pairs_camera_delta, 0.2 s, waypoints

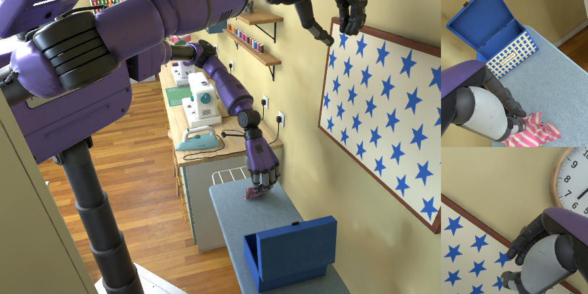R 354 -349 926, 56 62 54, 79 -59 -14, 31, tips 26 54 218, 37 110 219, 7 110 219, -22 111 213, -48 114 191. L 180 197 1479, 9 85 52, -27 -48 83, 0, tips 25 -67 219, 37 -89 220, 7 -87 219, -22 -88 213, -48 -92 191. Camera 1944, -6 -84 -54

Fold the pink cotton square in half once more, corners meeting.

R: position x=-1 y=+0 z=+0 rotation rx=+0.0 ry=+0.1 rz=-0.1 grip=+1 thumb thumb_x=+0 thumb_y=+0 thumb_z=+0 middle middle_x=+0 middle_y=+1 middle_z=+0 ring ring_x=+0 ring_y=+0 ring_z=+0 little little_x=+0 little_y=-1 little_z=+0 | L: position x=+0 y=-22 z=-19 rotation rx=-2.9 ry=+0.7 rz=-0.3 thumb thumb_x=+4 thumb_y=-39 thumb_z=-16 index index_x=-3 index_y=+21 index_z=-8 middle middle_x=+1 middle_y=+9 middle_z=-5 ring ring_x=+0 ring_y=+0 ring_z=+0 little little_x=+0 little_y=+0 little_z=+0
